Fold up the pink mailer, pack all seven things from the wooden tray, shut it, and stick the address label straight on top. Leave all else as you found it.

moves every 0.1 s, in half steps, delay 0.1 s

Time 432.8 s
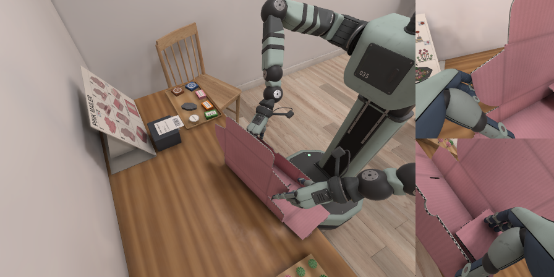C550 R537663377492597478436478427081t512490603i518588605m503590605r490590603e556575461 L551643319463574556584501554061t512511603i513411604m505463562r492466555e657587296

hold
hold
Lm500501500
Rm500498501
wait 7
Rm501499500
hold
hold
R500498500510494498500
R499498498520488496500
R501496497526484494500
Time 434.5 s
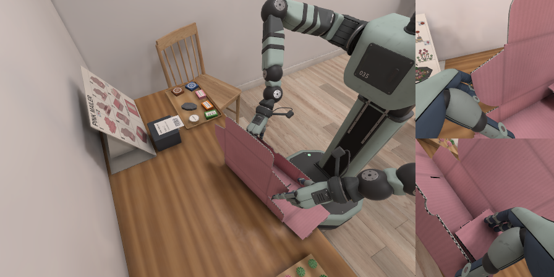C550 R537663377493598482438482424081t512490603i518588605m504590605r490590603e557573458 L551643319463574556584501554061t512511603i513411604m505464563r492466555e657587296

R499494498529482491500
R496490500530484488500
R494488502529486486500
R491488506525482486500m500498501
R486492508518474491500t500502501i500499500m499496501r500498500
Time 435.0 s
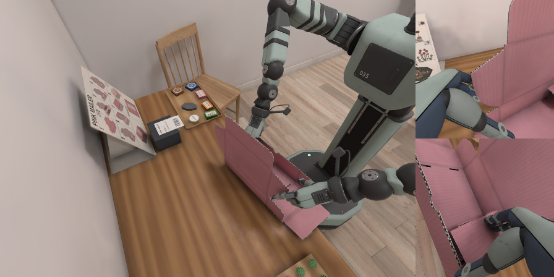C550 R536661378504600508450509414081t512490603i518588605m504589605r490590603e560567449 L551643319463574556584501554061t512511603i513411604m505464562r492466555e657587296

R485496510510468494500
R485500512503466497500m499497500e493514505 Lm500499500
R484502515497464499500m500498500e489520511
R485504512496464500500e491518510
R487504510494466500500m500499500e492518507
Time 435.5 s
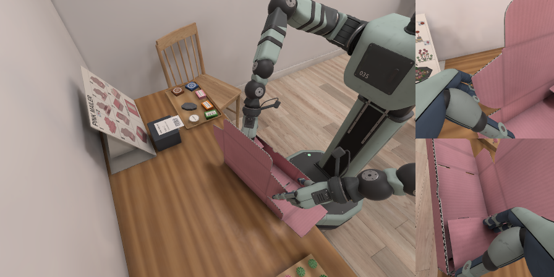C550 R531660380503599514482514403081t513491604i517583606m503586605r490588603e559569451 L551643320463574556584501554061t512511603i513411604m505463562r492466555e657587296

R487504510492466501500 Lm500501500
R484504508492466501500m499500500 L501498502
R484504508492466501500t500504501i500502499m500498500
R486506508491466499500t500506501i500499499m500495500r500496500
R488506507490468497500i500499499
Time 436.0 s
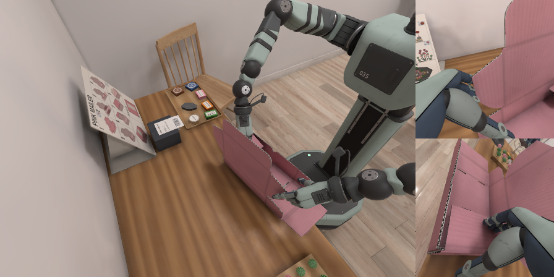C550 R527662382499600506515506401077t513495605i517582606m504585605r490587603e557574452 L551643319463574556584501554061t512511603i513411604m505464562r492466555e657587296

R489506504485470495500i500501499
R490508502483472494500r500496500
R488512503480472493500i500503498
R487512501479472491500i500506498m500499500
R488510498482476492500t500510501i500501500m500497500
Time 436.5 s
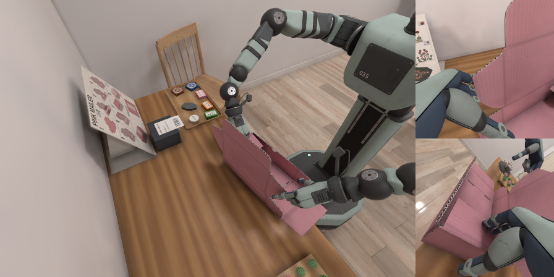C550 R524663381504600492539491408071t513498605i517580607m504582605r490582603e554586452 L551643320463574556584501554061t512511603i513411604m505464562r492466555e657587296

R492510497487478494500t501523500i500494501m500493500r500498500
R499516492498484501500t502535497i500485502m500489500r500497500
R506524487509492507500t503537491i499479500m500486499r500496500
R509528486520496512500t502529488i500477496m500484498r500494500
R510528487525498514500t502522489i500476493m500483497r500492500
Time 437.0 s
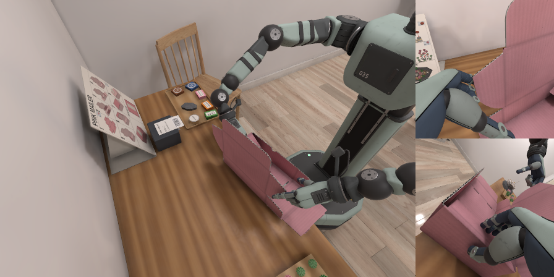C550 R523668379505600492553491416023t514531602i517567607m504567604r490577603e555592445 L551643319463574556584501554061t512511603i513411604m505464562r492466555e657587296

R510528487526500518500t501520490i500478493m500484498r500490500
R509526490526502518500t501520491i500479493m500485498r500489500
R506528498525502514500t502524489m500486498r500489500
R502532506519502510500t502527486r500489500 Lm500499500
R499532509t503529484i499483495m500487497r500491500
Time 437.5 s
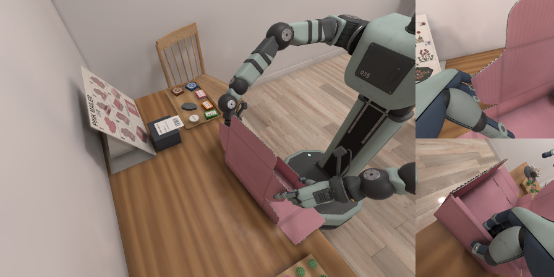C550 R524670377491599511554514417016t515529602i518557604m504558604r490561603e558586435 L552643319463574556584501554061t512511603i513411604m505464562r492466555e657587296

R498532512506502498500m500488497
R498532512503502497500
R500532511501502497500r500492497
hold
R499532509501504497500
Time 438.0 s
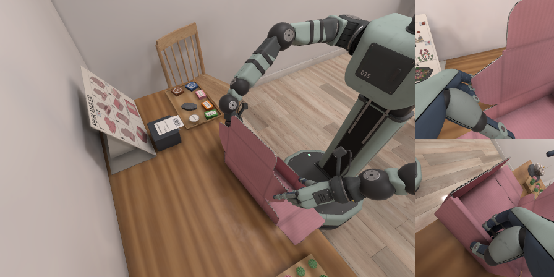C550 R524670377492599510555513417015t515529602i517557604m503558604r490556602e558587436 L552643319463574556584501554061t512511603i513411604m505463562r492466555e657587296

R500530511 Lm500501500
R500528511501504497500
R500528511 Li500501500
R500528511501502497500
R500528511500502496500
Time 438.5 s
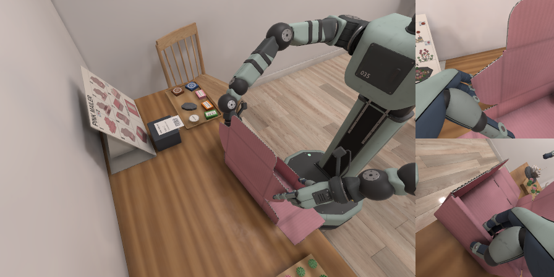C550 R524670378493600507555510417015t515529602i517556604m503557604r489555602e557588437 L552643319463574556584501554060t512511603i513411604m505464562r492466555e657587296

R502526510500504496500
R502526510501504497500
R502524510501504497500
R502524510501504497500 Lm499500500
R502524510501504497500
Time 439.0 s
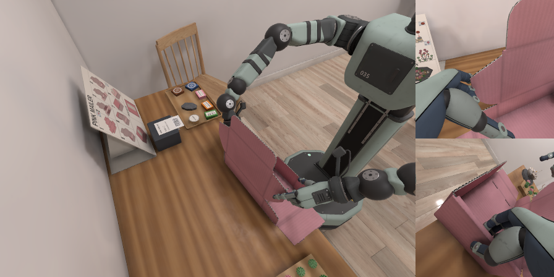C550 R524670378496600504555506416014t515530602i517556604m503557604r489555602e557589439 L552643319463574556584501554060t512511603i513411604m505464562r492466555e657587296

hold
Li500502500m500499500
Li500503501
Li500504501
Li500504501
Li500505501
Li500505501
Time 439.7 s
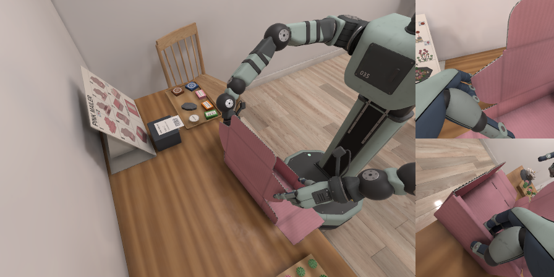C550 R523670378496600503554505416014t515530602i517556604m503557604r489555602e557589439 L551643319463574556584501554059t512511603i513416604m505463562r492466555e657587296

Li501505501
Li501504501m501500501
Li501504501
hold
Li500503501
Li500503501m500500499
R503524507503502497500 Li500503501
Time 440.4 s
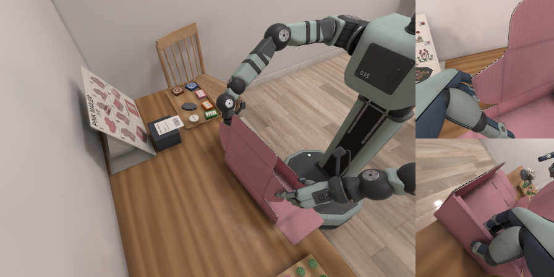C550 R523670378496600503554505416014t515530602i517556604m503557604r489555602e557589439 L551643319463574556584501554056t512511603i513421606m506463563r492466555e657587296

R503522507501502497500
R503522507499502496500
Li500501500
R502520506500504496500
R502520506499504496500 Li499500500
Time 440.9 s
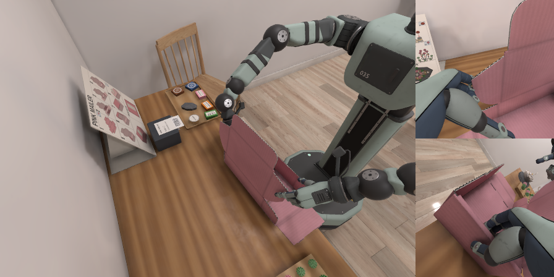C550 R523670378499600501555501416014t515530602i517556604m503557604r489555602e556590440 L551643319463574556584501554056t512511603i513422606m506463562r492466555e657587296

hold
Ri500483494r501495499 Li500499500
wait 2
Li500499499
hold
Li500498499
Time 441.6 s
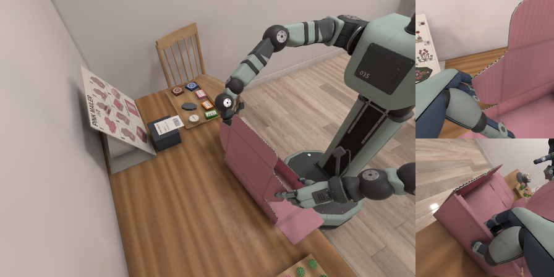C550 R523670378499600499555500416014t515531602i517557604m503557605r490556602e556591441 L551643319463574556584501554057t512511603i513420605m506463562r492466555e657587296

hold
Li501500500
Li500501501
R499500503500500500500 Li500502501
Li500503501
hold
R503502501
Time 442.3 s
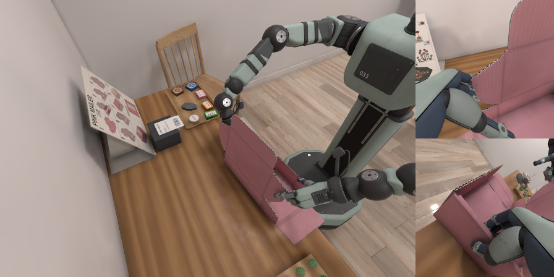C550 R523670378499600499556500417013t515531602i517556604m503557605r490556602e556590441 L551643319463574556584501554056t512511603i513421606m506463562r492466555e657587296

R503498503500500500500
hold
Rt503530483i500481493m500486495r500494498
hold
Li501500500
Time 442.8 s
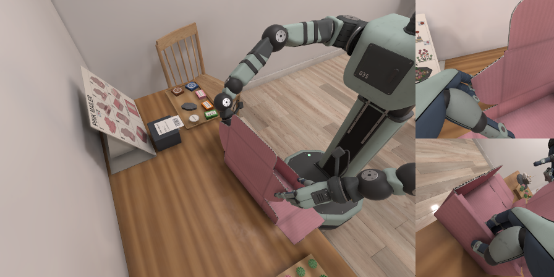C550 R523670379499600499556500417007t515533601i518553604m503553604r490553601e556590441 L551643319463574556584501554056t512511603i513421606m506463562r492466555e657587296

R503498501500500500500t503530482i499483493m501488496r500496499 Li500499500m499500500
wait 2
Lm500501501
Rt501518491i499490496m501493497
Rt500503499i500498500m500499500r500499500
Rt500499500i500501500m500501500r500501500 Li500499500
Lm500500499
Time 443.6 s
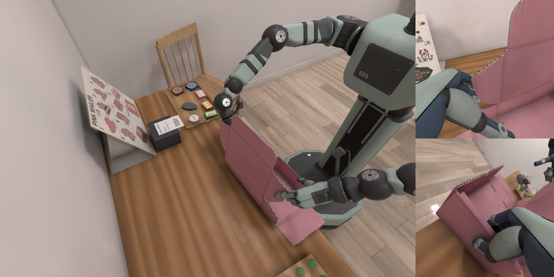C550 R523670379500600499556500417005t516534602i519552604m503551605r490551601e556590441 L551643319463574556584501554056t512511603i513419606m505464563r492466555e657587296

Rt500500499i500501500m500501500r500502500
Ri500501500m500501500r500502500
Rt500499499i500503500m500503500r500504500 Li500500499
Rt500499499 Li500499499
Ri500501500 Li500497499m500499500
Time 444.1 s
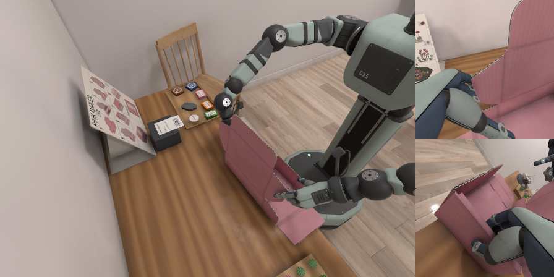C550 R523670379500600499556500417012t516530601i519555604m503555604r490555601e556590441 L551643319463574556584501554057t512511603i513418605m505464562r492466555e657587296

Ri500499500 Li500494499
R503506501503502503500i500498500 Li500494499
R506524500514506507500i500497500
R508530499516504509500t497492504i499502502m500499501r500499501
R504512500505502502500i499500502m500496501r500497501
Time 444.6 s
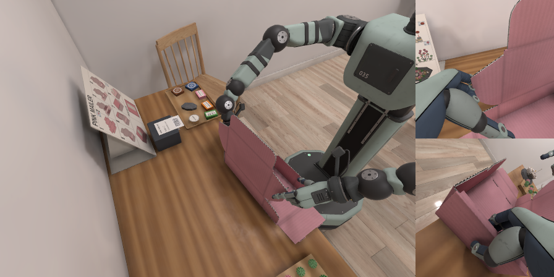C550 R524674378496600507554508416014t515528602i518554604m503555605r490556602e557590438 L551643319463574556584501554061t512511603i513411604m505463562r492466555e657587296

R501494504494500496500t497494502i499499501r500496501
R498490507i500495500m500495500r500495500
R500496506495500498500i500494500m500494500r500494500
R501496504495500498500i500495500m500494500r500494500
R503498503497500497500i500494500m500494500r500494500
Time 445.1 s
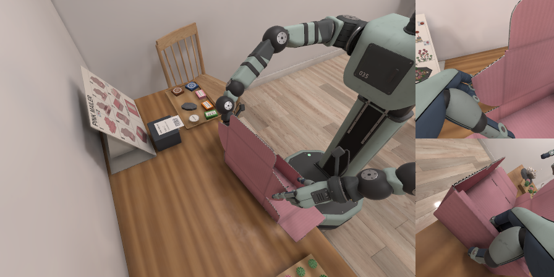C550 R523673379498600502554503416014t512522604i518549606m503548606r490549602e556591440 L551643320463574556584501554061t512511603i513411604m505463562r492466555e657587296

R501498504497500497500i500494500m500494500r500494500
R501500504i500494499r500495500
R501500504497500499500t501508499i500496498m501498498r500495500
Rt502521494i499491495m501495496
Rt504534485i499485491m501491494r501494497
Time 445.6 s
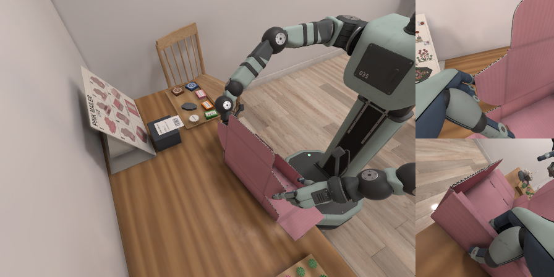C550 R523673379500600500554500416005t513525604i517542604m504543605r489543603e556592441 L551643319463574556584501554061t512511603i513411604m505463562r492466555e657587296

Rt505537480i498482489m501489494r502491496
Rt505537480i499481489m501488494r502491495
Ri499480489
R504496505
hold
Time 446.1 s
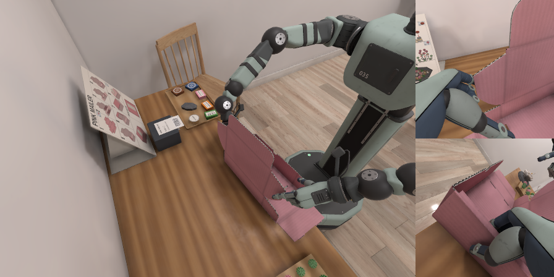C550 R524673379500600500554500416003t512526604i517541604m502541605r490541603e556592441 L551643319463574556584501554061t512511603i513411604m505463562r492466555e657587296

R504498505
R503498503
hold
hold
Rt502521492i499490495m501495497r501497498 L505498470497502497500
Rt500501500i500499500m500499500r500499500 L512502437496504495500
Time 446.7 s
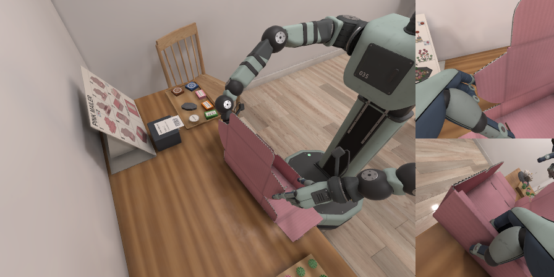C550 R524673379500600500554500416003t513526604i517541604m502541605r490541602e556591441 L551643319464575556585501553061t512511603i513411604m505463562r492466555e658587296

Rt500499500i501500500m500501500r500501500 L524514426497502497500
Ri502500500 L531530432
Rt500500499i501501499m500501499r500502500 L520544458
R501494504m500502500r500502500 L504550488
R500476504t500497500i500505500m500505500r500505500 L492562501
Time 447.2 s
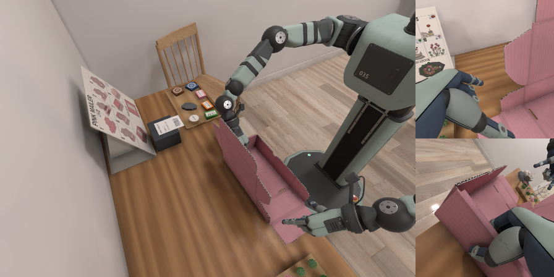C550 R524672379500600500554500416009t513522604i518544604m502543605r490543602e556591441 L556652303466576555585500552061t512511603i513411604m505463562r492466555e660590295

R498454505500502500500t500494500i500512500m500510500r500514501 L488570503
R500428504t500492500i500516500m500513500r500515500 L490564502
R506420500500502500500t500492500i500515500m501514500r500515500 L494546500
R519442482t500494500i500510501m501511500r500508499 L498524501
R527478470t500497500m501508500r500507500
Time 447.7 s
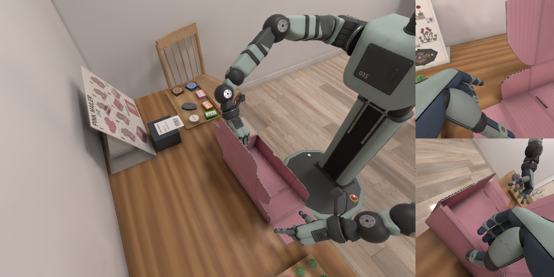C550 R525657378500600500553500415035t513513604i518562605m503560605r490561602e557579444 L553667303466576555585500552061t512511603i513411604m505463562r492466555e654597296

R519504477t500500501
R508514493t500502500
R503522501t500502500
R502526506
R502526506
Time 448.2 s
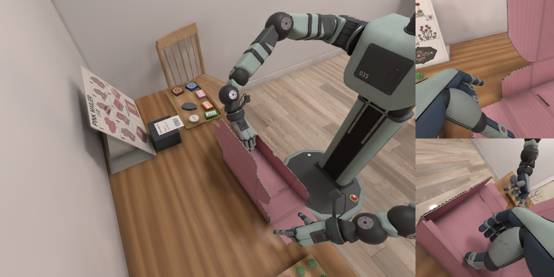C550 R527660374500600500553500415038t513514604i518564605m503564605r490565603e557581441 L553667303466576555585500552061t512511603i513411604m505463562r492466555e654597296

R504528505
R502530506
hold
Rt500502501
hold
